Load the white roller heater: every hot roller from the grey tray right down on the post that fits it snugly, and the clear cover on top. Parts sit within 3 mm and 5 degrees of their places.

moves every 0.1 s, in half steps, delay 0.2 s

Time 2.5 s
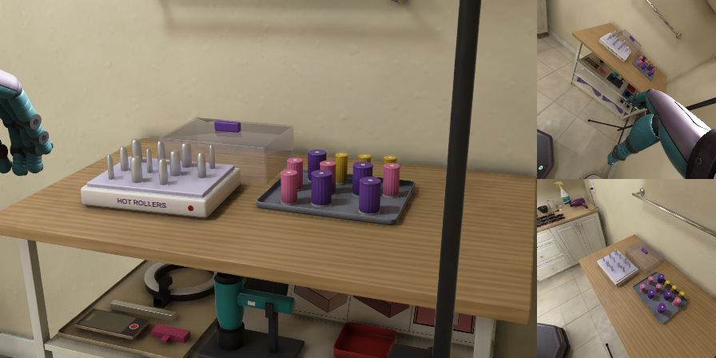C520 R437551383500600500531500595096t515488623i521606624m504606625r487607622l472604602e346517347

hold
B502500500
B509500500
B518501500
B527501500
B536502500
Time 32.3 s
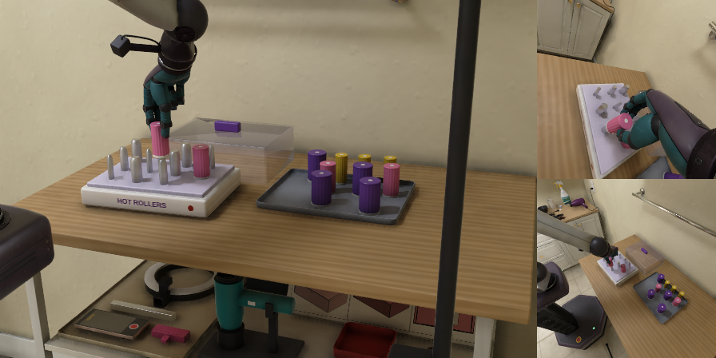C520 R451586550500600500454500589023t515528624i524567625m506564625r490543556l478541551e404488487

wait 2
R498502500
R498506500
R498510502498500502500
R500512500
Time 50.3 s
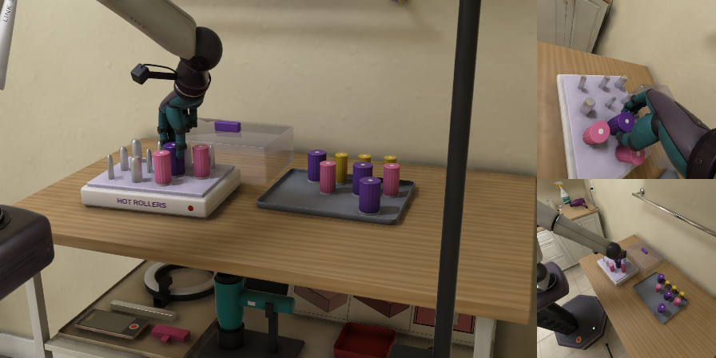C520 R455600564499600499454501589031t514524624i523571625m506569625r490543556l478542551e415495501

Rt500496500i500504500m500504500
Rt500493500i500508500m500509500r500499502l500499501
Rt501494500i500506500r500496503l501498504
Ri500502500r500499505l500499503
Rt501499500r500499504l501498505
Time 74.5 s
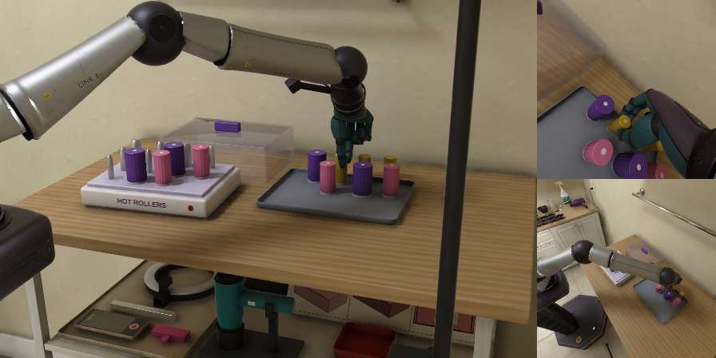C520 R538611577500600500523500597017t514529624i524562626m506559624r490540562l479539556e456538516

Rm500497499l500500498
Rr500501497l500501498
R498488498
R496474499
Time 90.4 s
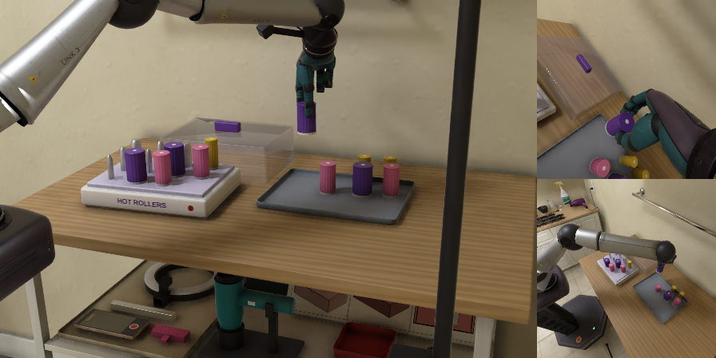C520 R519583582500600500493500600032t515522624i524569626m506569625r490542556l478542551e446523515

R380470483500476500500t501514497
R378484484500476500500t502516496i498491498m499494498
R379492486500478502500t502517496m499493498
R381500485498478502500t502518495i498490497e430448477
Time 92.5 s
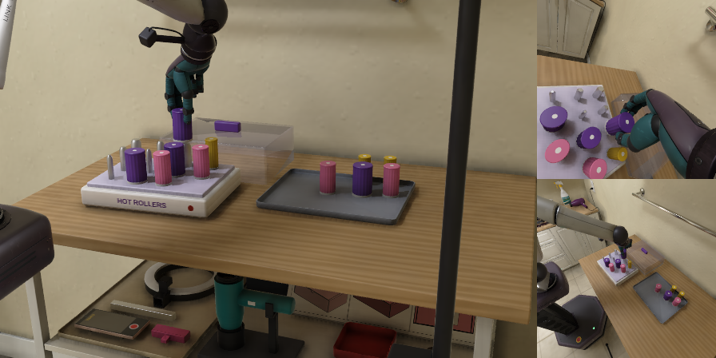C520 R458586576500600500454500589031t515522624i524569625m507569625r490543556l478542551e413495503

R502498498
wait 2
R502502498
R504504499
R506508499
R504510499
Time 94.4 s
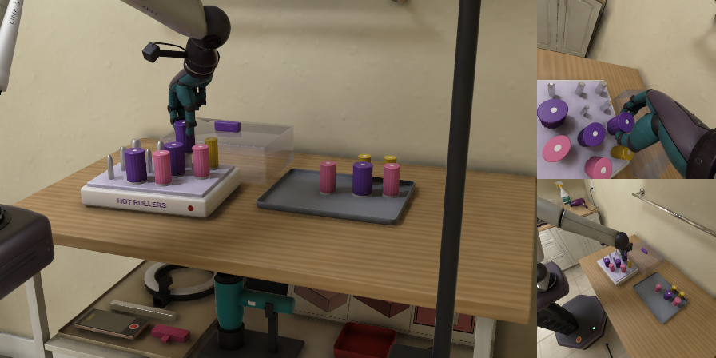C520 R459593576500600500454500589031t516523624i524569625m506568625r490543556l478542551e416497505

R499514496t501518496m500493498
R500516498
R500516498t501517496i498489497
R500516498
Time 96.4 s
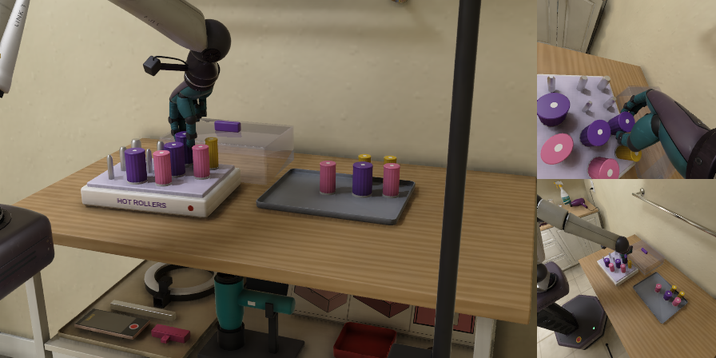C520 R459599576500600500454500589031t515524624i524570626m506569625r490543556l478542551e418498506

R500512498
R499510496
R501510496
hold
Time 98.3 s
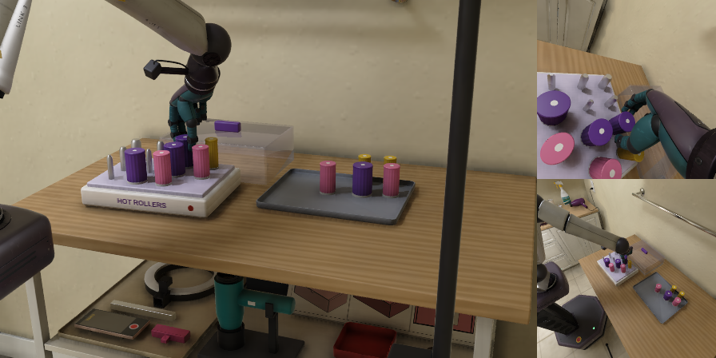C520 R459600576500600500454500589046t515517624i524577626m506577625r490542558l478541552e419499507

Rr500500502l500500503
Rr500500502
Rr500500502l500500502
Rr500500502
Rr500500502
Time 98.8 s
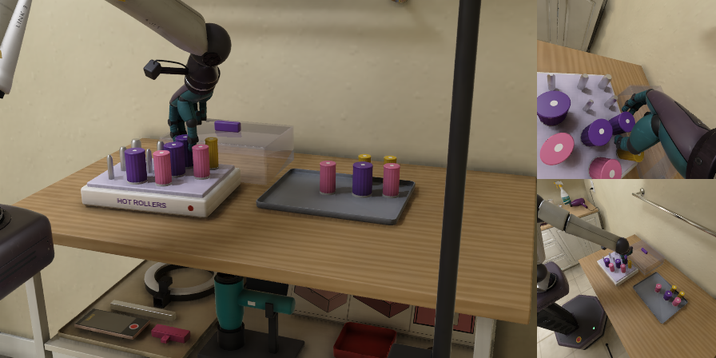C520 R459600576500600500454500589047t515516624i524578626m506578625r490541564l478539559e419499507

R500498498t500505500i500495500m501495500
R500486498i500494500
R500472498t500505500m500495500
R498450498t501504500
R500434500500502498500t500501500
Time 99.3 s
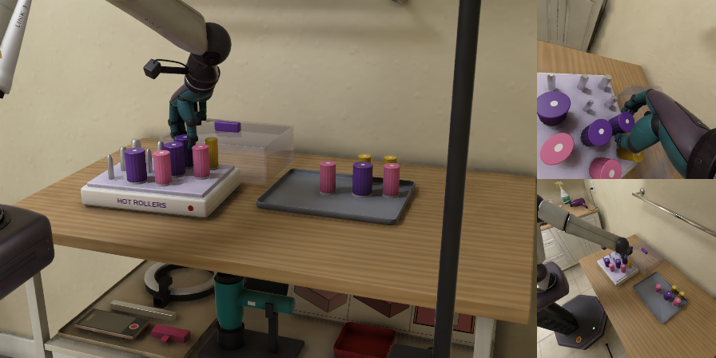C520 R459600576500600500454500589039t515520624i524573626m507574625r490541565l478539559e419499507

R522432500500510500500
R553440500500520500500
R581458498500530500500
R599472496500540500500
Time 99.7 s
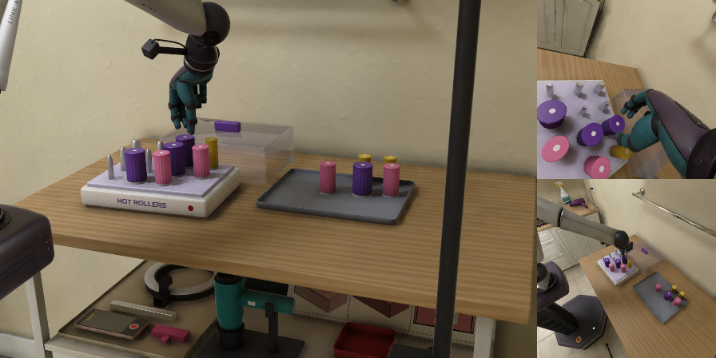C520 R460590576501600500456501590036t515522624i524572626m506572625r490541565l478539559e416496504

R607484495500544500500
R611490496500548500500
R612496498500548500500
R612500500500548500500
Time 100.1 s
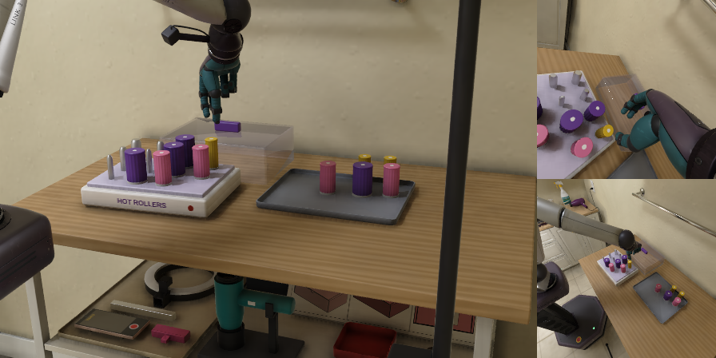C520 R478586576500600499479501598036t515522624i524572626m506572625r490541565l478539559e420498505

R612500498502548500500e530530529
R612500498502548498500
R612500498502548498500
R612498500500548498500
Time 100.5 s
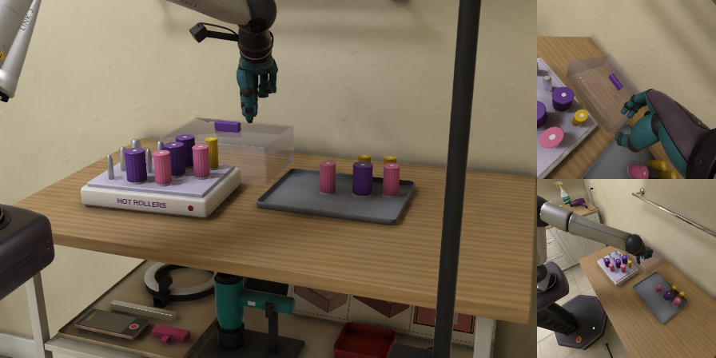C520 R493586576500600499502501600036t515522624i524572626m506572625r490541565l478539559e424501508

R612502498500550500500
R610504498500550500500
R610508498502550498500
R610512498502548498500
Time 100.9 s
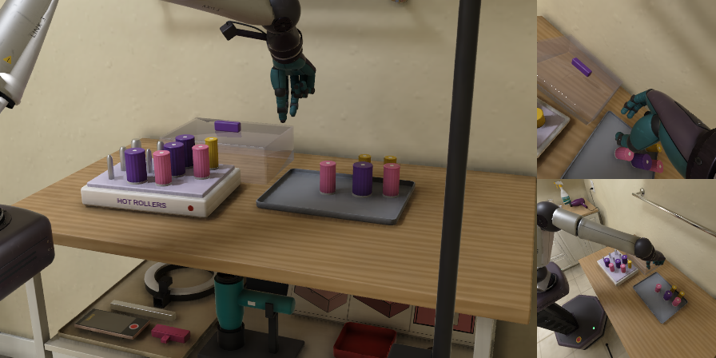C520 R511586576500600499528501596036t515522624i524572626m506572625r490541565l478539559e429507513

R608516499502548498500
R607522497500548498500
R604532497500548500500
R599542496500548500500
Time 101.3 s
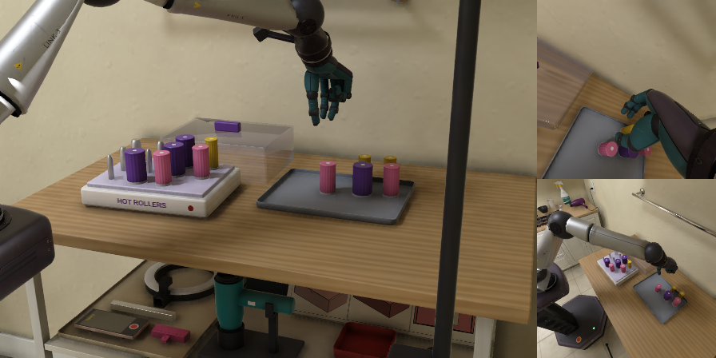C520 R529588575500600500553501585036t515522624i524572626m506572625r490541565l478539559e436516517

R585552497502542500500
R567556497502534498500
R544554497502522498500
R524548497500512498500
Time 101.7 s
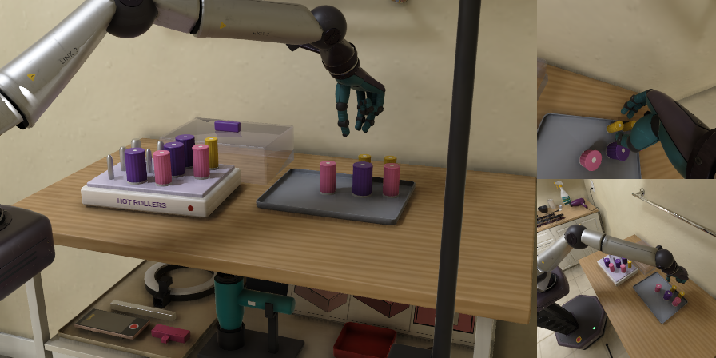C520 R544595575499600500572501569036t515522624i524572626m506572625r490541565l478539559e444528522

R510532498
hold
R500504500
hold
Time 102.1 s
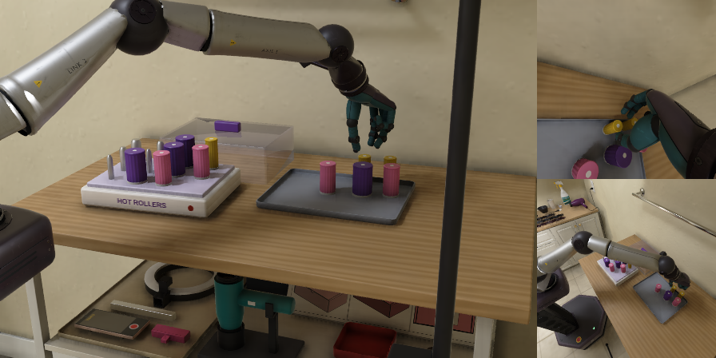C520 R549603575499600499577501564036t515522624i524572626m506572625r490541565l478539559e448536524

hold
R498498498
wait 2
R498504498
R495512497e498506509
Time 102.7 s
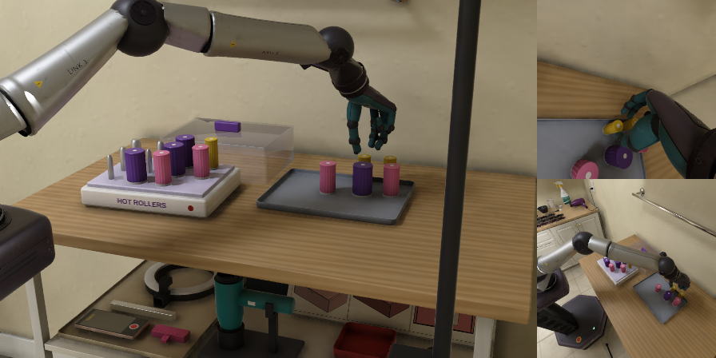C520 R549603575500600499577501564036t515522624i524572626m506572625r490541565l478539559e448536524

R495522495
R497530495
R497536496
R498538498
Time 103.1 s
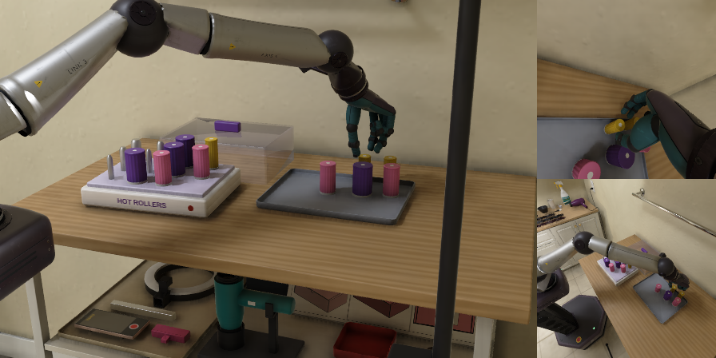C520 R549605574500600500577501564036t515522624i524572626m506572625r490541565l478539559e448536525

R498528498
R498514498
hold
hold
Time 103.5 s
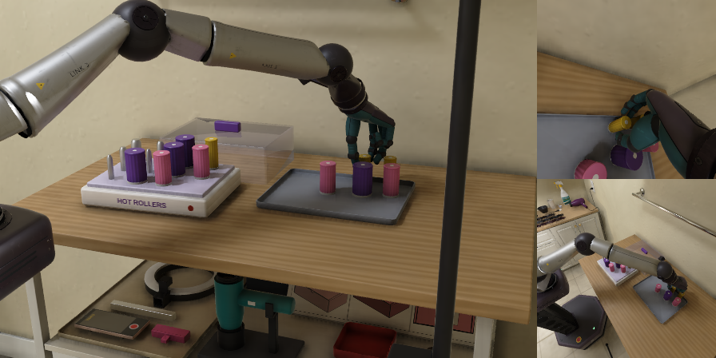C520 R549611574500600499577501564036t515522624i524572626m506572625r490541565l478539559e449538525

hold
hold
hold
hold
R496496499
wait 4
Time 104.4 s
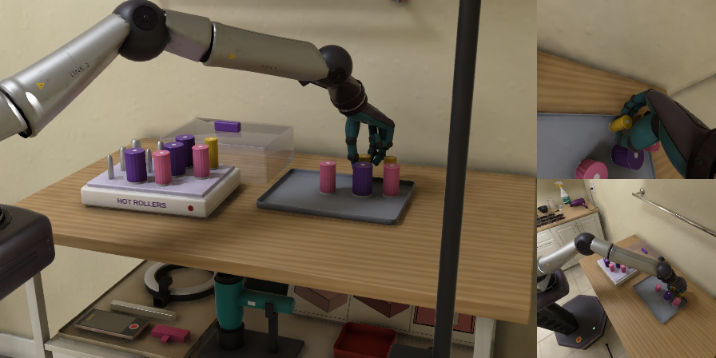C520 R549611574500600499577501564036t515522624i524572626m506572625r490541565l478539559e448538525

Rt500504500i500494500m500495500
hold
Rt500504500i500494500m500495500
Rt500504500i500494500m500495500
Rt500504500i500494500m500495500
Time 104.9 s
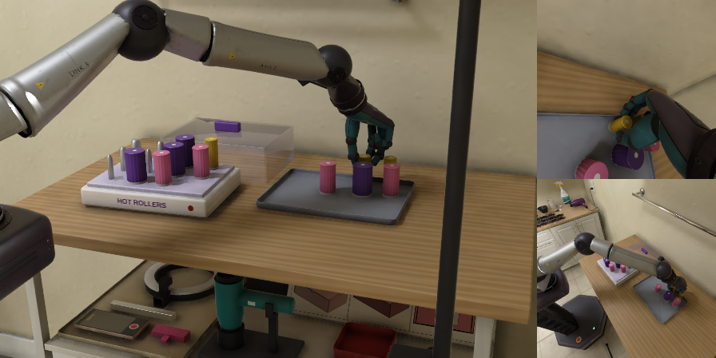C520 R549611574500600499577501564028t515525624i524567626m506568625r490541565l478539559e448538525

Rt500504500i500493500m500495500
Rt500499500i500498499m500495500
Rt500503499i499497499m500499499
Rt501511497i499495498m500497498r500500499l500500499
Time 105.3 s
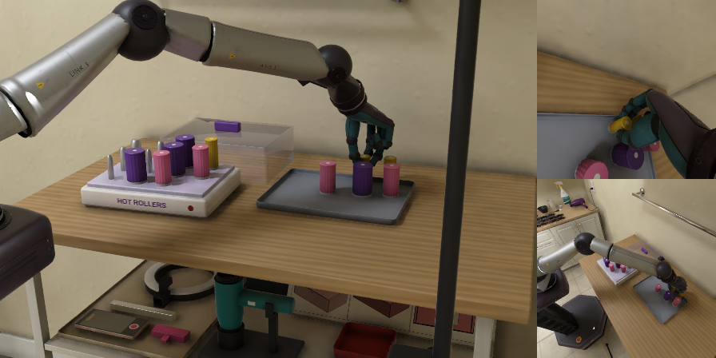C520 R549611574500600499577501564020t515527625i524562626m506562626r490541565l478539559e448538525

Rt502518495i498492498m500495497r500500497l501500497
Rt502519495i498490497m500493497
Rr500500497l501501497
Rr500500497l501500498
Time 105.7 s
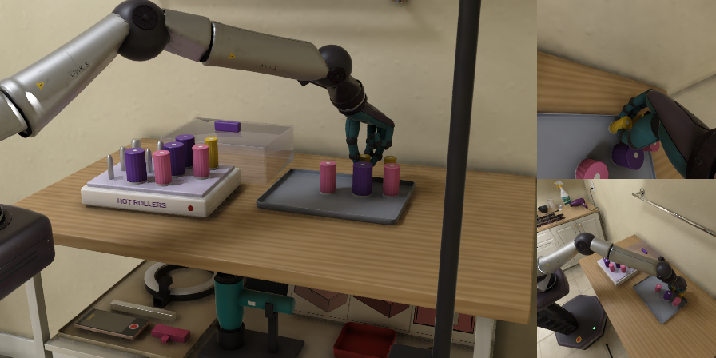C520 R549611574500600499577501564018t515528624i524562626m506562625r490541564l479539558e448538525

Rt502517495l500500498
Rr500500497l500500498
hold
Rr500501497l500501498
R496484499
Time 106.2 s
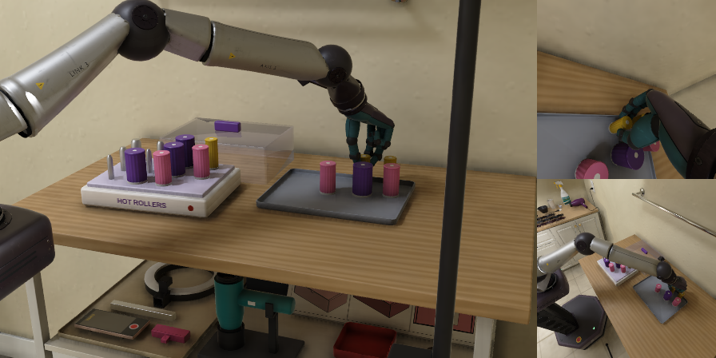C520 R549611574500600499577501564018t515529624i524561626m506562625r490541559l479540554e448538525

R494468499
R489442498r500501499l500501498
R483424495
R473404495500492500500
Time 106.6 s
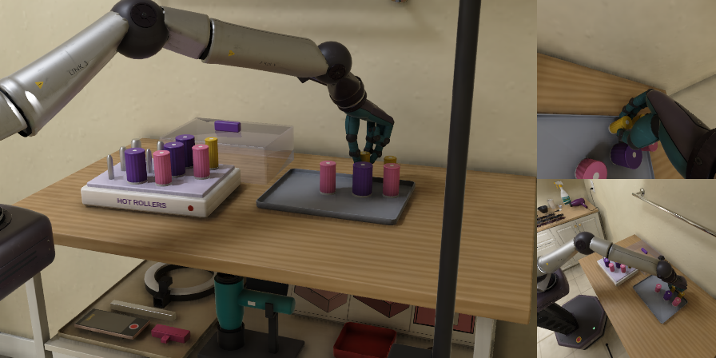C520 R548609574500600500577500564018t515529624i524561626m506562625r490541557l478541552e448537525

R460390496500484500500r499501499
R448384496500472500500
R436388495500464500500e466430472
R421400493500458500500
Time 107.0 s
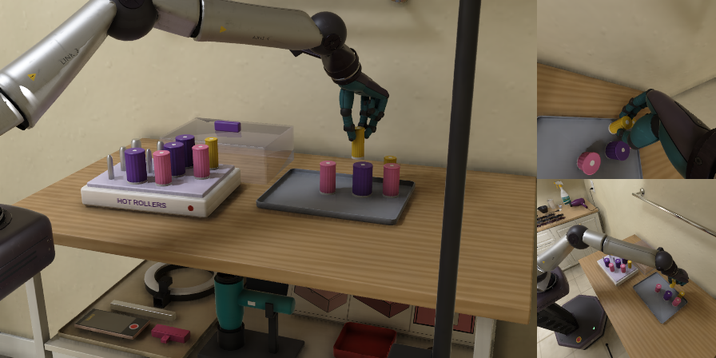C520 R544594574500600500574500567018t515529624i524561626m506562625r490543556l478542551e444530523

R405418493500454500500
R390438490500454500500
R381454487500454502500
R375468488500454502500
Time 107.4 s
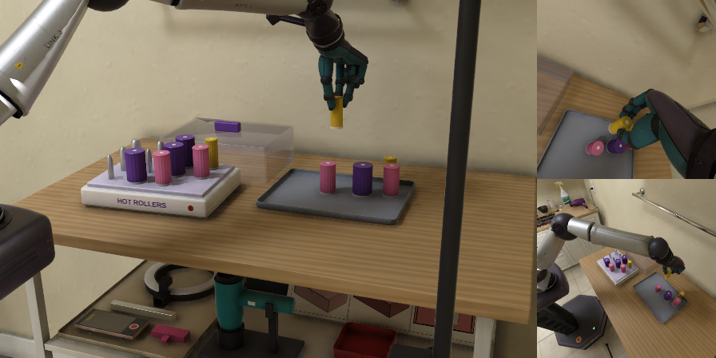C520 R532579573500600499557500582018t515529624i524561626m506562625r490543556l478542551e438518519

R372476491500452502500
R370486492500452500500
R369492490500452500500e441452463
R371496489500454500500e444458464
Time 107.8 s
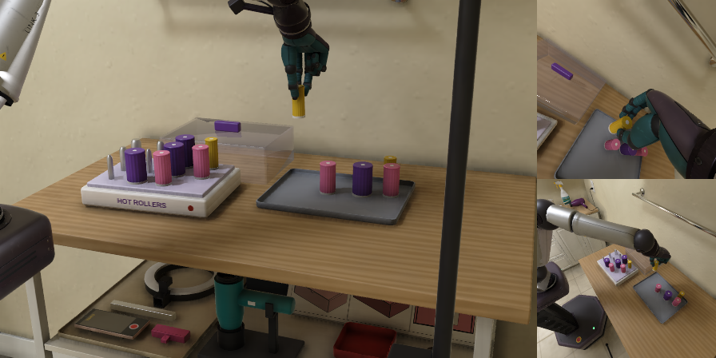C520 R513574572500600500534500594018t515529624i524561626m506562625r490543556l478542551e428505511

R372498491500454502500
R372500491498454502500
R371504489498454502500
R371506489500454500500
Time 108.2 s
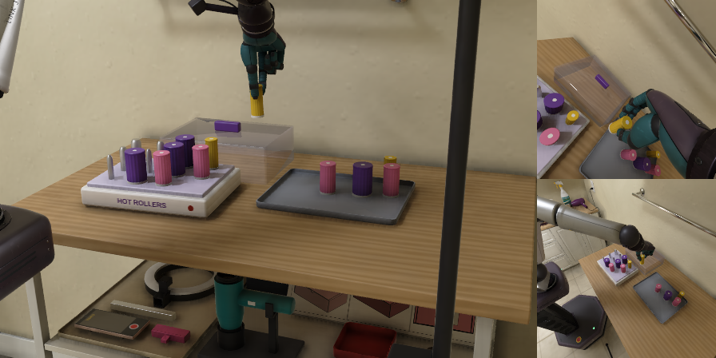C520 R492573571501600500510500600018t515529624i524561626m506562625r490543556l478542551e418498505

R371508487500454500500
R371510487500452500500
R371512487498452502500
R373516489498454502500
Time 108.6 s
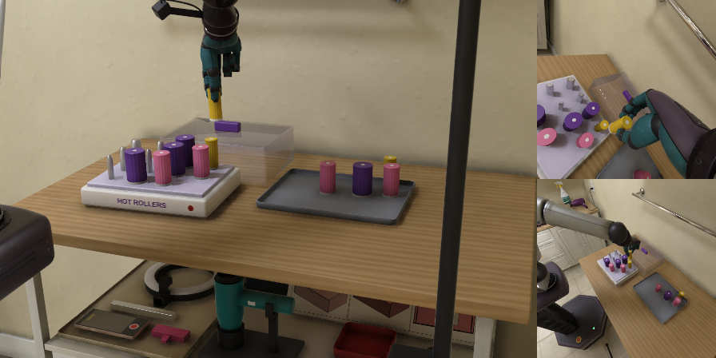C520 R472574570501600500484500599018t515529624i524561626m506562625r490543556l478542551e411493499

R375522488500456502500
R387530488500466500500
R402538489500478500500
R429542492
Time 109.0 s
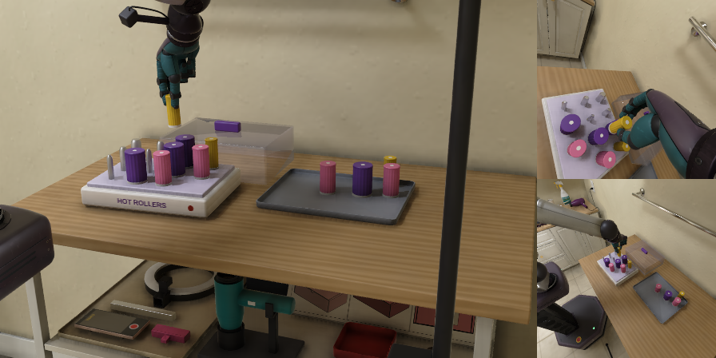C520 R452577568500600500460500592018t515529624i524561626m506562625r490543556l478542551e405490493

R454544495
R477532497
R489518498
hold
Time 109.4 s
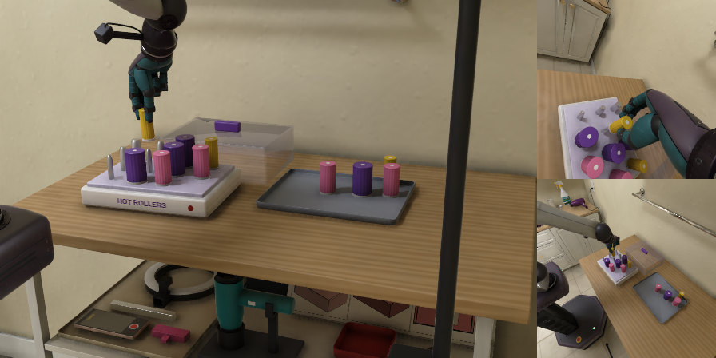C520 R440584568501600500454501589018t515529624i524561626m506562625r490543556l478542551e402489491

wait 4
R502500498
hold
hold
hold
R501498496
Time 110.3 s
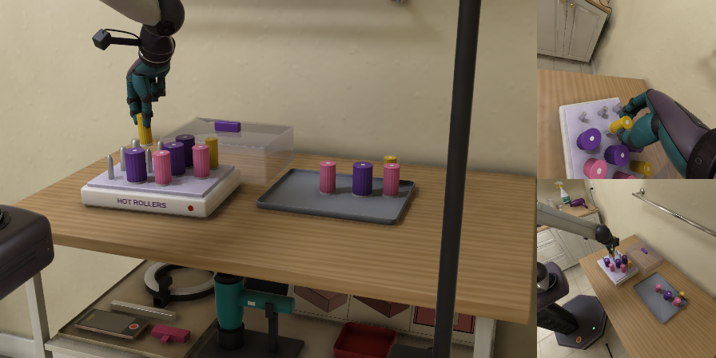C520 R440586568500600500454501589018t515529624i524561626m506562625r490543556l478542551e402489491

R505502497500500502500
R507506496501500504500
R509510496
R505512497501500504500
R501514496
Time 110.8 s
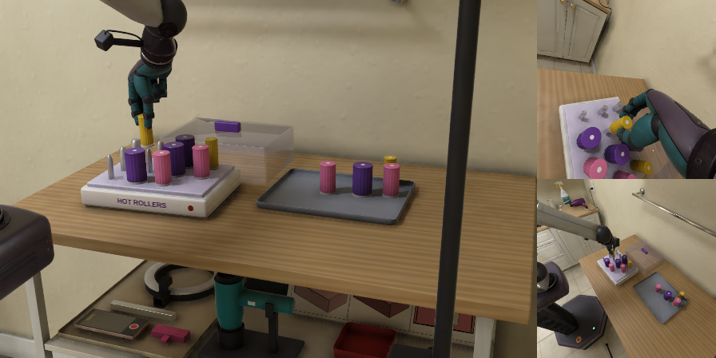C520 R440586567499600500454500589018t515529624i524561626m506562625r490543556l478542551e403489492

R499516496
R499516496
R499514496
R499514496
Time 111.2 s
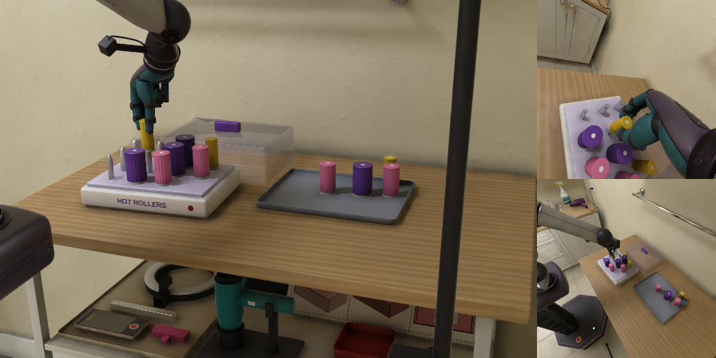C520 R441589567498600500454499589018t515529624i524561626m506562625r490543556l478542551e405490493

R499514496
R502514498
R502514498
R500514498
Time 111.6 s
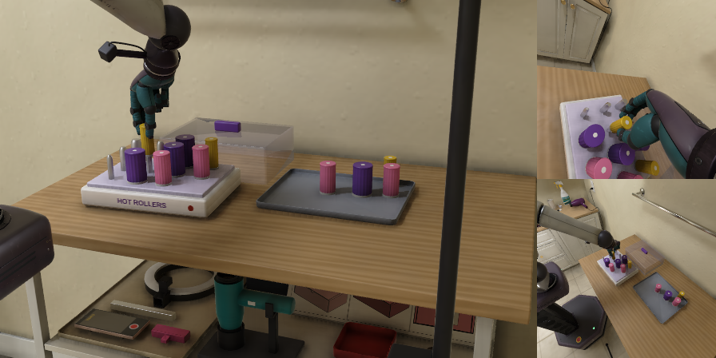C520 R441591567498600500454499589018t515529624i524561626m506562625r490543556l478542551e405490494

R499514496
R499514496
R500512498
R500514498
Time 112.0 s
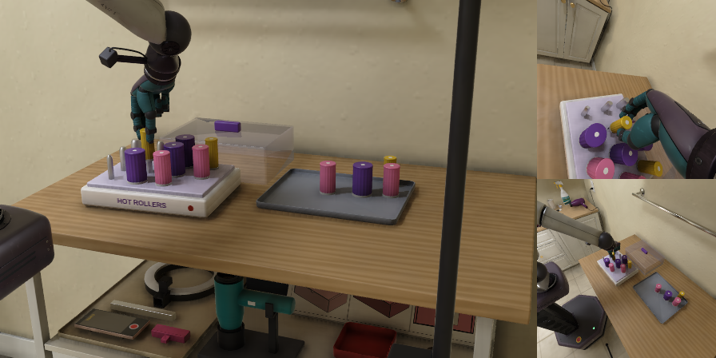C520 R441594567498600500454499589018t515529624i524562626m506562625r490543556l478542551e406491495

R500514498
R500516498
R500516498
R500516498
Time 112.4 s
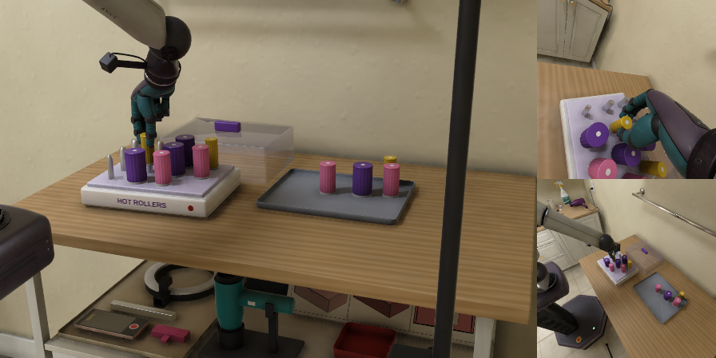C520 R441596567498600500454499589018t515529624i524562626m506562625r490543556l478542551e407491496

R499516496
R501516496
R501516496
R501516496
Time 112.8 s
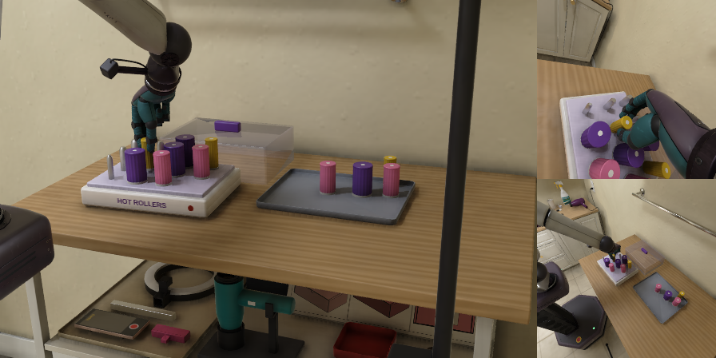C520 R441599567498600500454499589018t515529624i524562626m506562625r490543556l478542551e408492497

R501516496
R499512496
R499498496
hold
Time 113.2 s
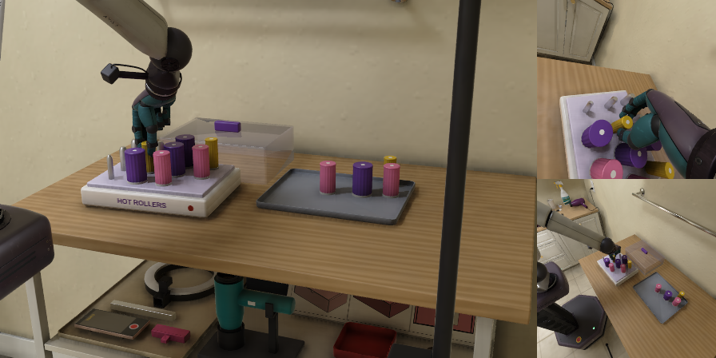C520 R441600567498600500454499589018t514529624i524562626m506562625r490543556l478542551e409492498

hold
hold
hold
hold
Rt501510498i499494498m499495498
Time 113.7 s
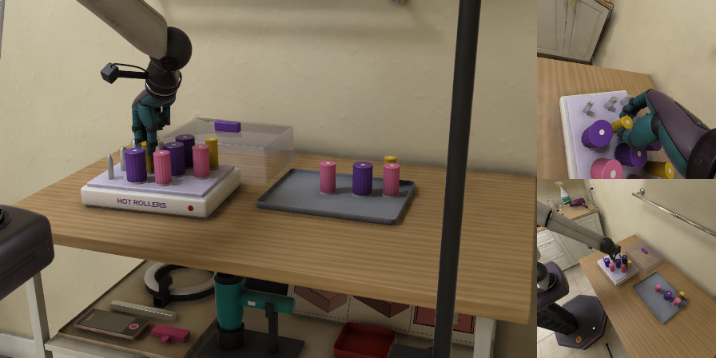C520 R441600567498600500454499589018t514529624i524562626m506563625r490543556l478542551e409492498

Rt500502500i500499500m500499500
Rt500498500i500502500m500502500
Rt500496500i500504500m501504500
Rt501492500i500510500m500508500r500499501l500499501
Rt501494500i500509499m500508500r500497503
Rt501497500i500505499m500504500r500498506l500499504
hold
